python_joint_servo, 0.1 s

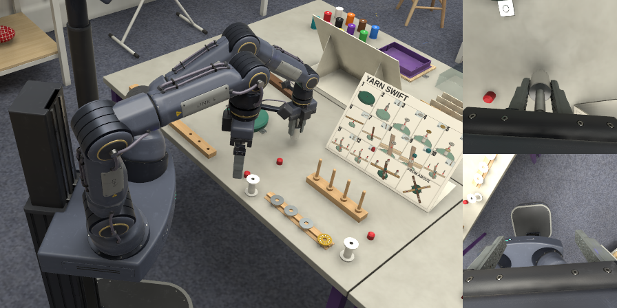R joints -23 7 12 86 -18 99 34, 355 -127 439, 0 0 -100, 0 -100 0, 110. L joints 14 53 -26 65 4 55 94, 543 467 63, 0 0 -100, 82 58 0, 31. Torso joints 594. Base. Camera 357 -1062 1260, -2 75 -66, 99 8 7
right.servo_j([-0.397, 0.122, 0.217, 1.502, -0.314, 1.722, 0.599])
right.gripper.move(0.110)
left.servo_j([0.251, 0.919, -0.457, 1.130, 0.067, 0.966, 1.646])
left.gripper.move(0.031)
torso.move(0.594)
base.move(0.000, 0.000, 0.000)

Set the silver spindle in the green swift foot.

left.servo_j([0.246, 0.892, -0.498, 1.177, 0.102, 0.949, 1.767])
left.gripper.move(0.000)
